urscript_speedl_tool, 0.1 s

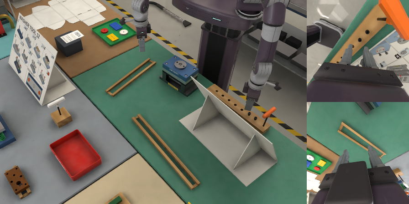R -56 942 1247, 0 100 0, 10 0 -99, 60. L 437 1030 924, -1 100 1, -34 0 -94, 33. Base. Camera 1974, 0 74 67, 100 0 0

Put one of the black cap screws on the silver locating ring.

speedl(in_tool([0.002, 0.003, 0.000, 0.00, 0.00, 0.00]), a=5) # right
rq_move(91) # right
speedl(in_tool([0.031, 0.005, 0.042, 0.00, 0.00, 0.00]), a=5) # left
rq_move(165) # left
set_base([0.000, 0.000, 0.00])
